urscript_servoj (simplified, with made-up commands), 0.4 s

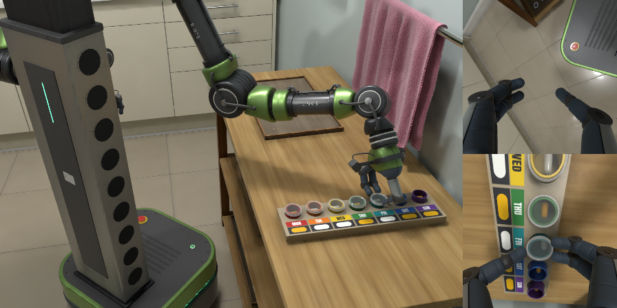R joints 79 18 84 -30 -73 -131, 130 -775 792, 0 -3 -100, 59 80 -2, 33, tips 0 -27 130, 12 23 131, -12 23 131. L joints 8 -43 123 0 -99 0, 188 236 687, 34 5 -94, -93 -14 -34, 49, tips 0 34 146, 12 -33 147, -12 -33 147. Torso joints 577. Base. Camera -733 -982 1482, 67 49 -55, 58 -81 -3
right: servoj([1.3856, 0.3220, 1.4723, -0.5152, -1.2792, -2.2946])
right: rq_move(187)
right: set_thumb([0.000, -0.027, 0.130])
right: set_index([0.012, 0.023, 0.131])
right: set_middle([-0.012, 0.023, 0.131])
left: servoj([0.1453, -0.7572, 2.1449, -0.0002, -1.7360, 0.0011])
left: rq_move(155)
left: set_thumb([0.000, 0.034, 0.146])
left: set_index([0.012, -0.033, 0.147])
left: set_middle([-0.012, -0.033, 0.147])
set_torso([0.577])
set_base([0.000, 0.000, 0.0000])

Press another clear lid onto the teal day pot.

right: servoj([1.3865, 0.3234, 1.4943, -0.5115, -1.2997, -2.3076])
right: rq_move(166)
right: set_thumb([0.000, -0.032, 0.130])
right: set_index([0.012, 0.030, 0.131])
right: set_middle([-0.012, 0.030, 0.131])
set_base([0.000, 0.000, -0.0003])
